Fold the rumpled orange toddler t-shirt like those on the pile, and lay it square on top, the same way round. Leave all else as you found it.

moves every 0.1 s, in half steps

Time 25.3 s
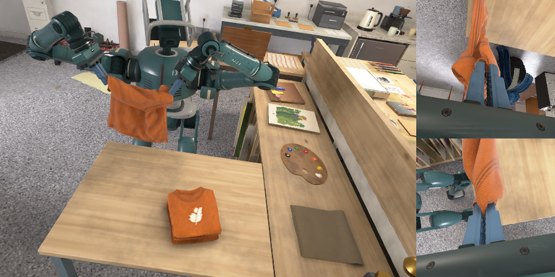C537 R423615466551586496494500400003e344605508 L481615463449586502495499400005e569600491

R495548497496500509500 L501548496496500493500
R496552482495500507500 L501554484494500493500e503512497
R496556472495500507500 L498556474495500495500e501512494
R492560463495500507500 L496558462492500493500e497514488
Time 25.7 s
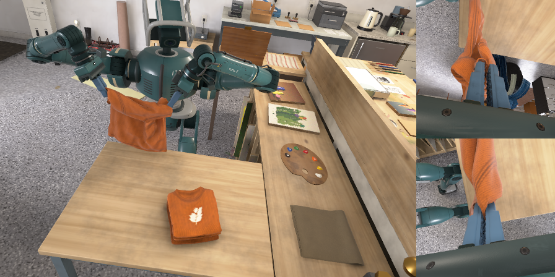C537 R422627462546589493494496400003e343609508 L481627459453588499495496400005e570603490

R492562455493500508500 L496562454492500493500e492516483
R493564446493500508500 L495564448492500493500
R494564442493500506500 L496564442492498493500
R491564439493502506500 L493566438492498493500
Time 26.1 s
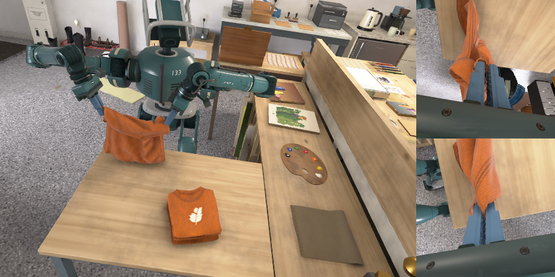C537 R420640451542590490494491401003e344613504 L480640447458591494495491401005e567607486

R491564439491502508500 L493566438492498493500
R491562440491500508500 L495564440490500494500
R492560442493500508500e512510479 L496560442490500494500e482514481
R492560444493502508500 L495560446492498493500
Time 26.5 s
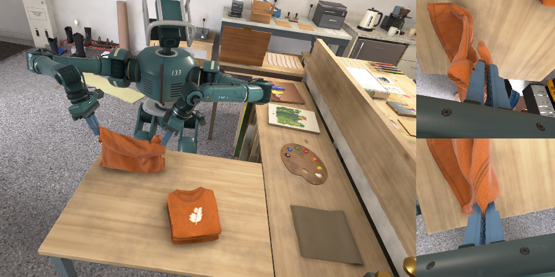C537 R418654438536592485495486401003e346616500 L479654435462592489494486401005e563611481

R493558446491502508500 L495558446492498493500
R493558448491502508500 L497556447490498494500
R495556448491502508500 L497554447490498494500
R495552448493502506500 L495554448490498494500
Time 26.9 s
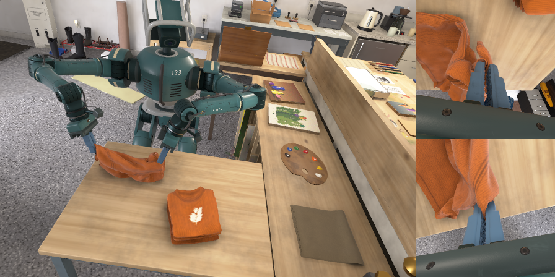C537 R417666427531593480495480402003e349619495 L478666424467593483495480402005e558615476

R493552448493502506500 L497554447492498493500e471518480
R493552448493502508500 L497550447492498493500e472512484
R495548448491502508500 L495548450492498493500
R493546450493502506500 L495544450491498496500
